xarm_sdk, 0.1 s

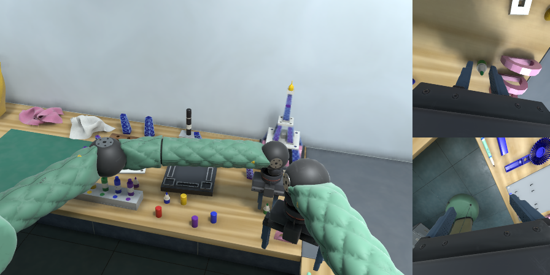R 537 -442 1049, 0 0 -100, 0 -100 0, 110. L 884 -271 828, 0 0 -100, 27 -96 0, 34. Base. Camera -110 -560 1767, 74 39 -55, 48 -87 3
right.set_servo_cartesian([536.7, -441.8, 1048.7, -179.9, 0.1, 0.0])
right.set_gripper_position(850)
left.set_servo_cartesian([883.8, -270.5, 828.0, -179.9, 0.2, 15.9])
left.set_gripper_position(263)
base.move(0.0, 0.0, 0.0)

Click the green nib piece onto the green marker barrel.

right.set_servo_cartesian([536.6, -441.8, 1048.7, -179.9, 0.1, 0.0])
left.set_servo_cartesian([883.0, -270.9, 817.0, -179.9, 0.2, 15.8])
